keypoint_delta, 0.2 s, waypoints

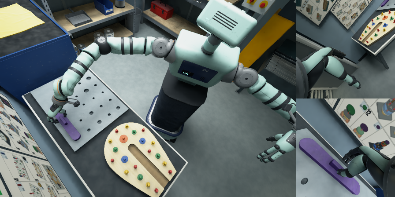R -374 711 291, 0 100 0, -69 0 -72, 30, tips 12 18 105, 18 60 105, 4 60 105. L 511 471 113, 0 100 0, 71 0 70, 81, tips 13 10 103, 18 -89 104, 3 -90 105. Base. Camera 794, 11 84 54, 99 -13 0

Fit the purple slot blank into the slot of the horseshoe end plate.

R501508501502500503496500496t500500500i500499500m500500500 L500500500499500501500499500 B500501500
